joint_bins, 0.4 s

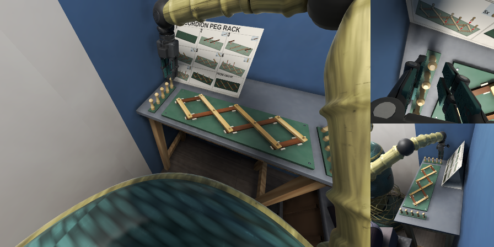R joints 126 -15 67 73 135 74 71, 623 393 81, -1 0 -100, 6 -100 0, 32. Torso joints 454. Base. Camera 117 37 436, 56 30 -77, 47 -88 0

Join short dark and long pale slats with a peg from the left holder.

127 127 127 127 128 128 128 72 128 128 128 128
